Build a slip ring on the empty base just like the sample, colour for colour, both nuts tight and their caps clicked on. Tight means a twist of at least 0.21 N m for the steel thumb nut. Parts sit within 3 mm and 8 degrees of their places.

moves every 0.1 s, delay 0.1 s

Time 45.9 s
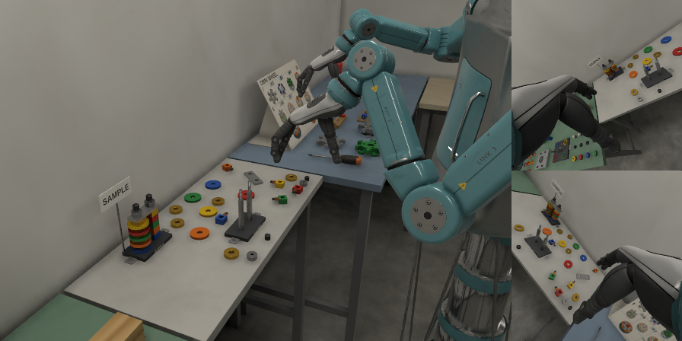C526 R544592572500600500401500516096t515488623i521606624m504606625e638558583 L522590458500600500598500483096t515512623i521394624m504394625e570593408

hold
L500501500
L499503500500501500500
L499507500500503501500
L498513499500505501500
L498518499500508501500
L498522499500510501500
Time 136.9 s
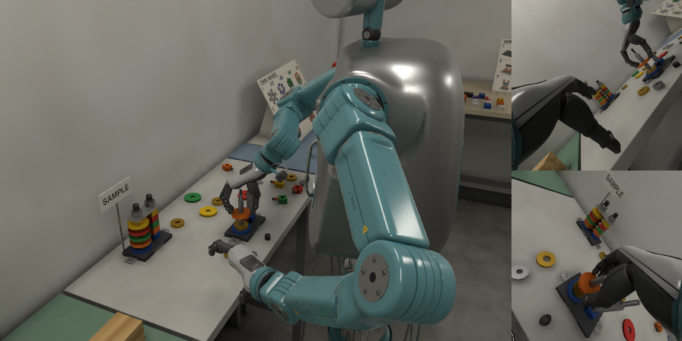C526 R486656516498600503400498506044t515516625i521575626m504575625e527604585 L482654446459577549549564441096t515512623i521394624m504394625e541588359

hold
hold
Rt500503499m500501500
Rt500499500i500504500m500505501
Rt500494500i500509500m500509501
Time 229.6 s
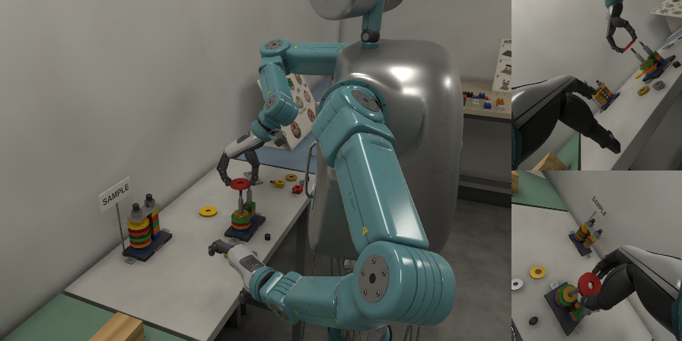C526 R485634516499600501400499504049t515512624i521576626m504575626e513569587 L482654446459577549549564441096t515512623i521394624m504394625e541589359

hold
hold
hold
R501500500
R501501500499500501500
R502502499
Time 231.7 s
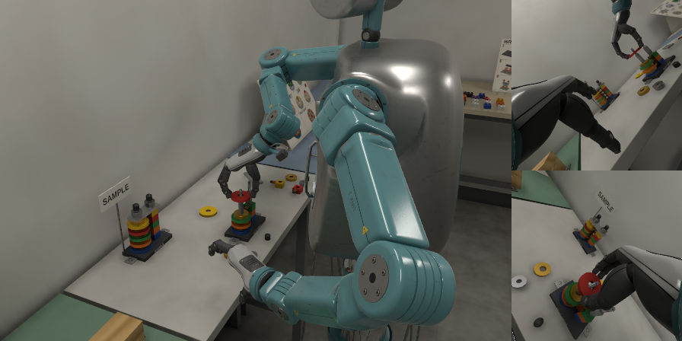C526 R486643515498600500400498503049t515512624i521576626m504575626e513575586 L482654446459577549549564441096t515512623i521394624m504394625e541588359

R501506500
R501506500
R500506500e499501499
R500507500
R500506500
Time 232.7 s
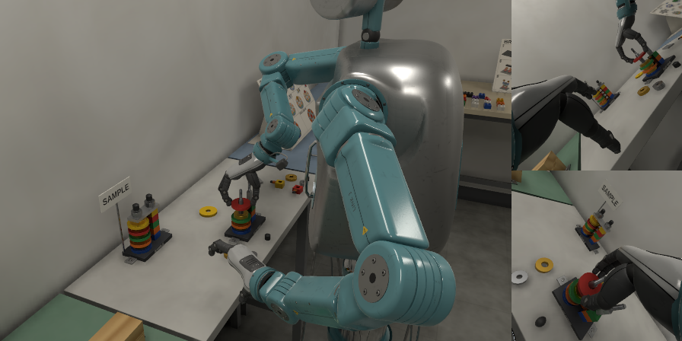C526 R486649516498600500400498503049t515512624i521576626m504576626e513578585 L482654446459577549549564441096t515512623i521394624m504394625e541588359

R500505500
R500506500
R500506501
R500506500
R500506500
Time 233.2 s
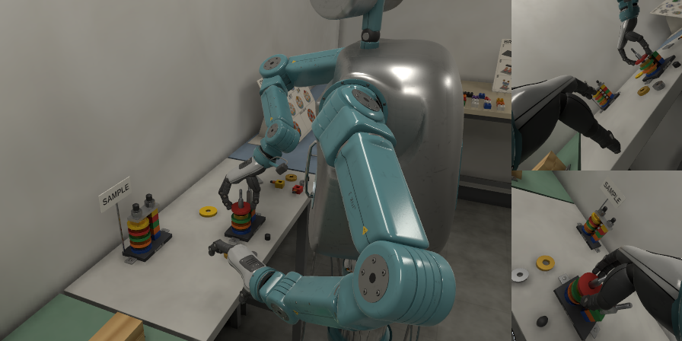C526 R486652516498600500400498503049t515513624i521576626m504576626e513580585 L482654446459577549549564441096t515512623i521394624m504394625e541588359

R500506500
R500505500
hold
hold
hold
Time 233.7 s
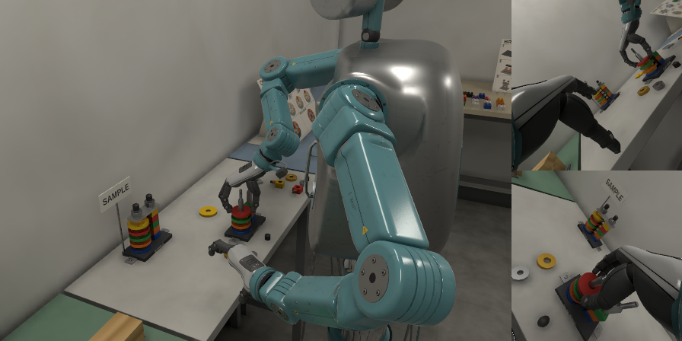C526 R486654516498600500400498503049t515512624i521577626m504576626e514582584 L482654446459577549549564441096t515512623i521394624m504394625e541588359

Rt501502500i500498500m500499500
Rt500499500i500499500m500499500
Ri500501500m500501500
Rt500498500i500502500m500502500
Rt500498500i500503500m500503500
Rt500497500i500503500m500503500
Rt500495500i500508500m500508500
Rt500498500
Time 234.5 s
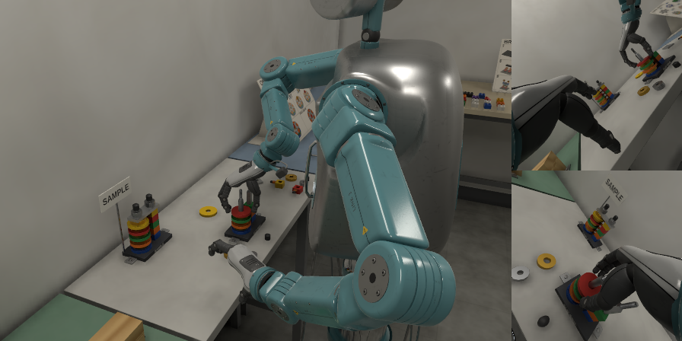C526 R486654516498600500400498503056t515509624i521580626m504579626e514582584 L482654446459577549549564441096t515512623i521394624m504394625e541588359

Ri500504499
hold
hold
hold
R500495500e498494500
R500489500
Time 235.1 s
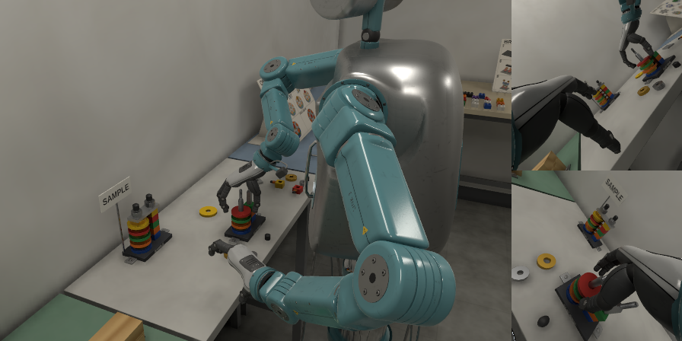C526 R486654516498600500400498503063t515508624i521585625m504585626e514582584 L482654446459577549549564441096t515512623i521394624m504394625e541588359

R500481500
R501473500
R501465500e498477504
R499462497t500501500i500499500m500499499
R496468485500496499500
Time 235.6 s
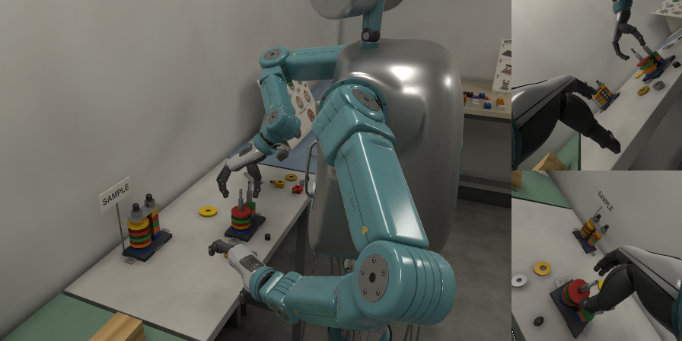C526 R486641516497600499400497503063t515508624i521585625m504586626e513575586 L482654446459577549549564441096t515512623i521394624m504394625e541588359

R493479471500492498500t501502500e486485481
R490491461500488498500i500499500m500499500
R489503458501486499500t500502500i500498500m500498500
R492519464500486499500t500504500i500497500m500499500e488510474
R494532473500487500500t500502500m500498500
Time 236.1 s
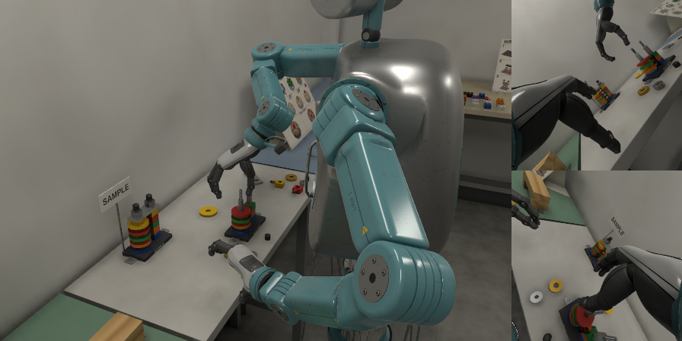C526 R482635499500600500401500485059t515510624i521583625m504583625e506569576 L482654446459577549549564441096t515512623i521394624m504394625e541588359

R496540481499488500500t500503500i500497500m500499500
R497542485499489501500t500504500i500497500m500498500e501524489
R498539490499492501500t500501500i500499500m500500501
R499534494500495501500t500504500i500498500m500498500
R500529498t500499500i500500501e506525499
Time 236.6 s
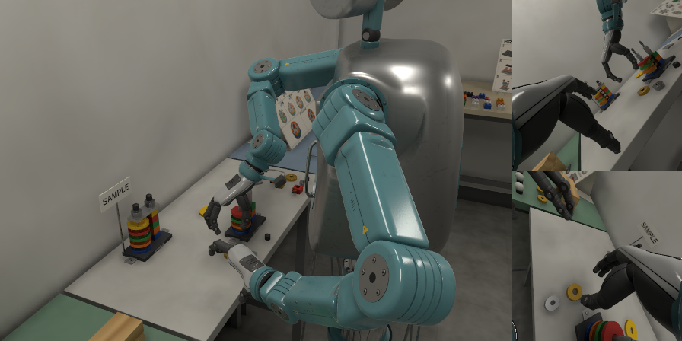C526 R480655490500600500406500467052t515514624i521580625m504582626e505579568 L482654446459577549549564441096t515512623i521394624m504394625e541588359

R500525501499499500500e509526502
R500519501i500501500
R500512501500500500500
R501506500
hold
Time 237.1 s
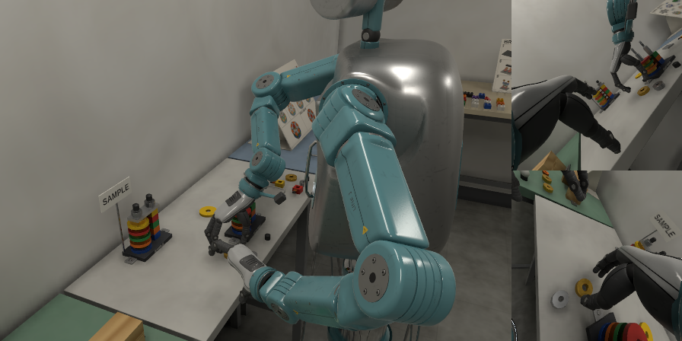C526 R480665490500600500406500465052t515513624i521580625m504580625e508589567 L482654446459577549549564441096t515512623i521394624m504394625e541588359

hold
hold
R500501500
R500503499
R501504499
R501505499e503508500
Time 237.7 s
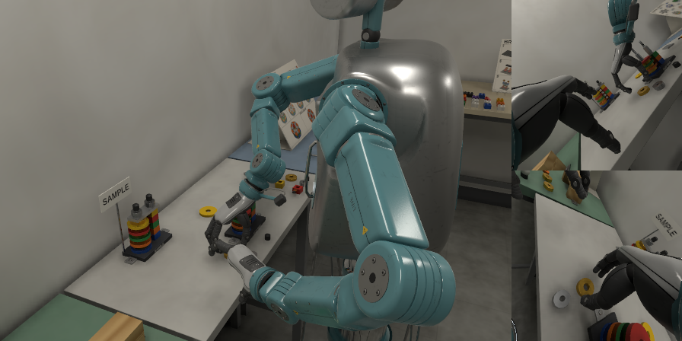C526 R480666490500600500406500466052t515513624i521580625m504580625e508590567 L482654446459577549549564441096t515512623i521394624m504394625e541588359

R501506500
R500507500
R500506499e505510501
R500506499
R500506500
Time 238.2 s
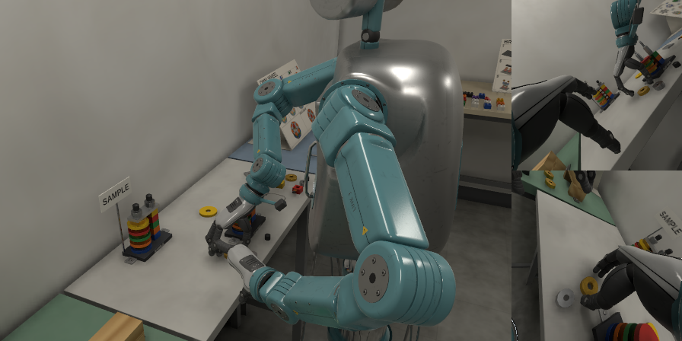C526 R481669490500600500406500465052t515513624i521580625m504580625e509594567 L482654446459577549549564441096t515512623i521394624m504394625e541588359

R499505500
R500504500
hold
R501501500
hold
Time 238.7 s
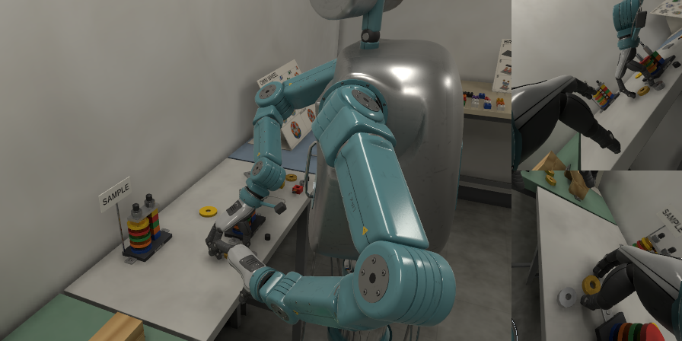C526 R481671490500600500406500466052t515513624i521580625m504580625e510596567 L482654446459577549549564441096t515512623i521394624m504394625e541588359

R500501500
hold
R500501500
R500501500
hold
hold
R500500500
hold
hold
Ri501500500
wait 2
Rt500505500i500495500m500495500
hold
Rt500505500i499495500m500495500
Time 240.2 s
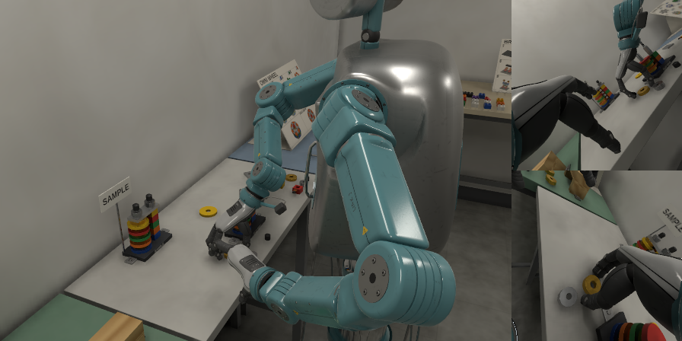C526 R481671490500600500406500466048t515515624i522578625m504578625e511596567 L482654446459577549549564441096t515512623i521394624m504394625e541588359

Rt500504500i500495500m500496500
Rt500504500i500495500m500496500
Rt500504500i500495500m500496500
Rt500504500i500495500m500496500
Rt500499500i499500500m500496500
Rt500501500i500499500m500501500
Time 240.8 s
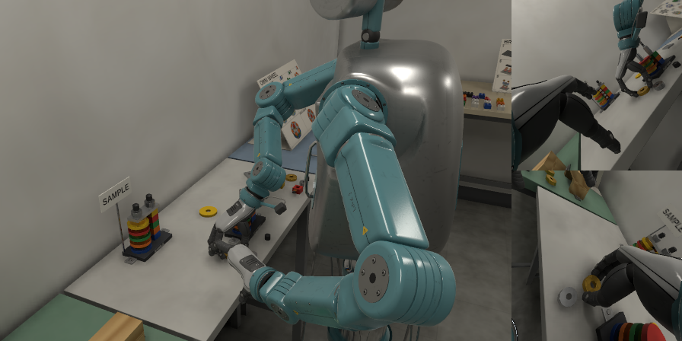C526 R481671490500600500406500466036t515520624i521571625m504571625e510596567 L482654446459577549549564441096t515512623i521394624m504394625e541588359

Rt500506499i500497499m500500499
Rt500510499i500495499m500499500
Rt500509499m500498500
R499498500i500495499m500497500
R499495501i500494499
R500490500m500497499
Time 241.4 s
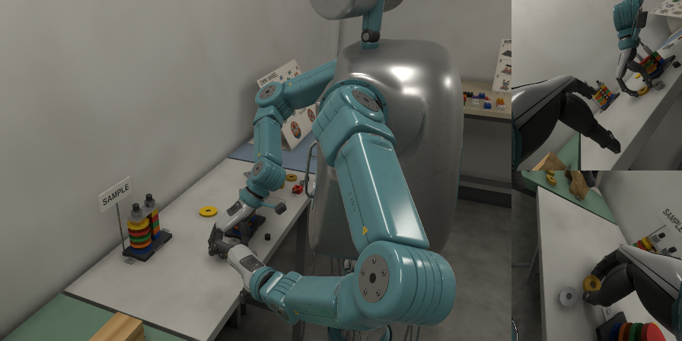C526 R481671490500600500406500466034t515521625i521570625m504571625e510596567 L482654446459577549549564441096t515512623i521394624m504394625e541588359

R501486500
R501481500
R500478502
R500474503500501500500
R500471505500503500500e495483507
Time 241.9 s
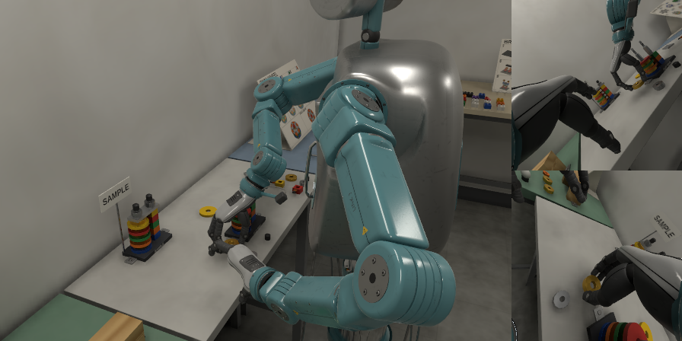C526 R481663490500600500406500466034t515521625i522570625m504570625e509592569 L482654446459577549549564441096t515512623i521394624m504394625e541588359

R500469508500504500500
R500469511500505500500
R500468513500506500500e499481511
R500467514500506500500
R500468515500506500500
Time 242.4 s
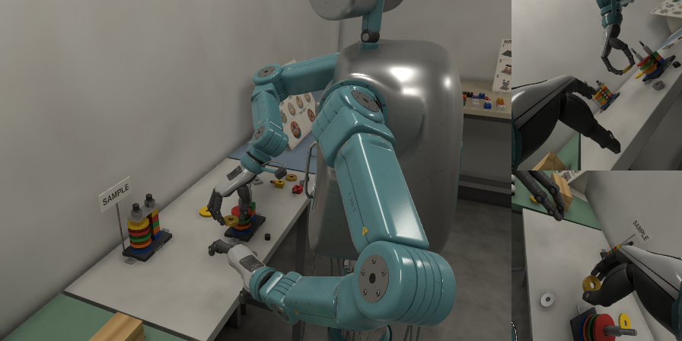C526 R481647495500600499404500473034t515521625i522570625m504570625e508584574 L482654446459577549549564441096t515512623i521394624m504394625e541588359

R502471517500506500500
R504479519501507500500e504485513
R506487521501508500500
R506494522500507499500
R506499522500506499500
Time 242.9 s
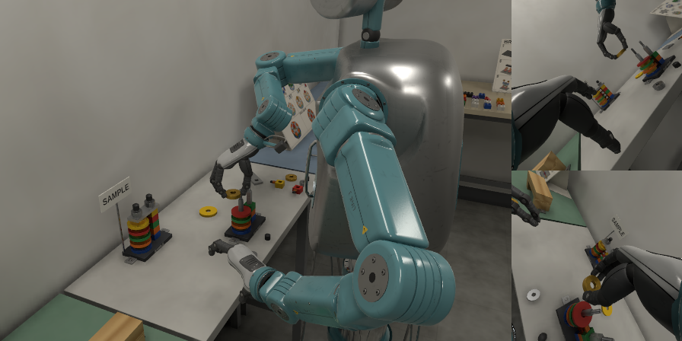C526 R482634504499600500401499485034t515521625i522570625m504570625e510576581 L482654446459577549549564441096t515512623i521394624m504394625e541588359

R506500520500506500500t501508498i499495499
R506500517500505500500
R505501513500504500500
R504502510501503500500
R502503507e501498503
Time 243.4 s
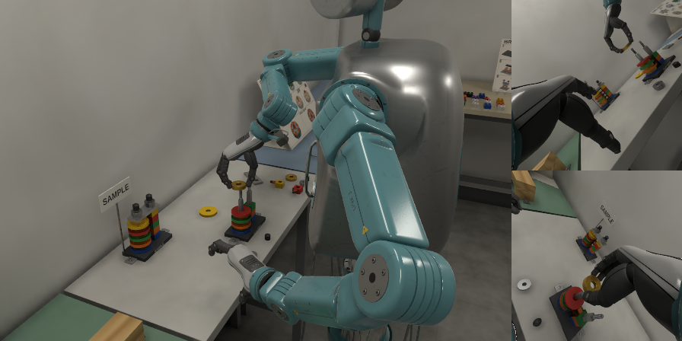C526 R485634514500600499400500494034t515521624i521570625m504570625e515576589 L482654446459577549549564441096t515512623i521394624m504394625e541588359

R501503503
R501502501
hold
hold
hold
hold
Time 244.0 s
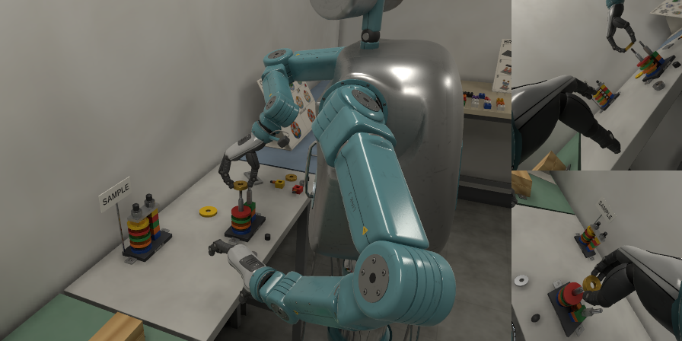C526 R486635516500600500400500496034t515521624i521570625m504570625e515576589 L482654446459577549549564441096t515512623i521394624m504394625e541588359

R500501499
R500502498501500501500
R501503498
R501504498
R502505499
R501506500
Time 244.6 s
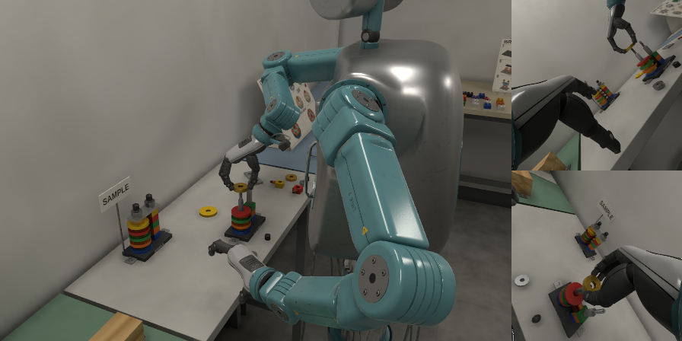C526 R486637515499600501400499496034t515521624i521570625m504570625e515577588 L482654446459577549549564441096t515512623i521394624m504394625e541588359

R500506500
R500505500
R500505500
R499505500
R499505500
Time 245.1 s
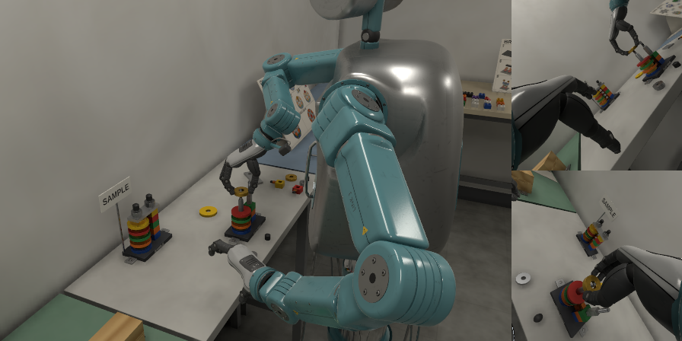C526 R486640515499600501400499496034t515521624i521570625m504570625e515579588 L482654446459577549549564441096t515512623i521394624m504394625e541588359

R500505500
R500506501
R500506501
R500506500
R500505500
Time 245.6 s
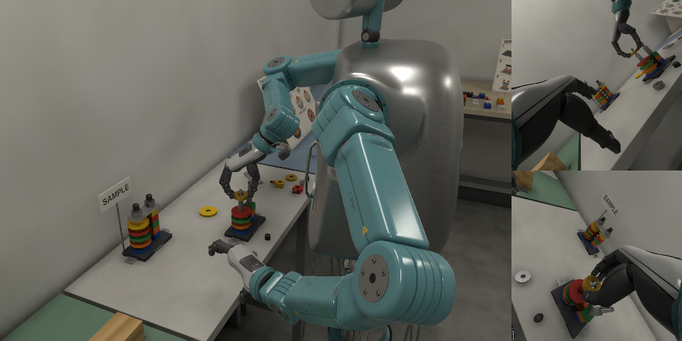C526 R486643515499600501400499496034t515521624i521570625m504570625e516581588 L482654446459577549549564441096t515512623i521394624m504394625e541588359

R501505500
R501505500
R500505500
R500506499
R501506499e499501498
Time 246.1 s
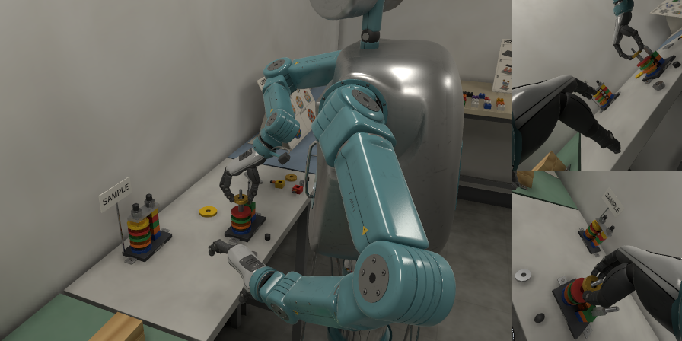C526 R486646515499600501400499496034t515522624i521570625m504570625e516583588 L482654446459577549549564441096t515512623i521394624m504394625e541588359

R501505500
R500505500t500507499m501496499
R500507500
R500507500
R501506500
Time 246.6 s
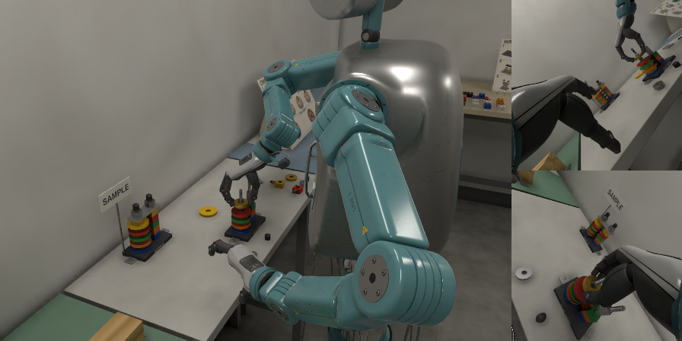C526 R486649515499600501400499496034t515521624i521570625m504570625e516584587 L482654446459577549549564441096t515512623i521394624m504394625e541588359

R501506500
R501506500
R501506500
R501504500
R501502500
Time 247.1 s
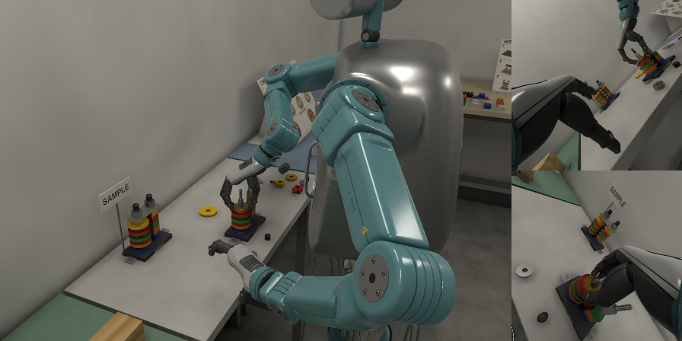C526 R486652515499600501400499496034t515522624i521570625m504570625e517586587 L482654446459577549549564441096t515512623i521394624m504394625e541588359

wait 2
Rt500504500i500497500m500498500
Rt500499500i500499500m500499500
Ri500501500m500501500
Rt500498500i500501500m500502500
Rt500498500i500502500m500502500
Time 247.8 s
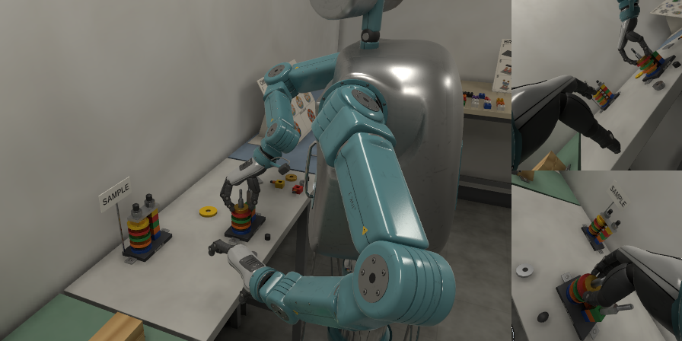C526 R486652515499600501400499496036t515520624i521571626m504572626e517587587 L482654446459577549549564441096t515512623i521394624m504394625e541588359

Rt500497500i500503500m500502500
Rt500496500i500507499m500506499
Ri500505499m500505499
Ri500503500
Rm500501500
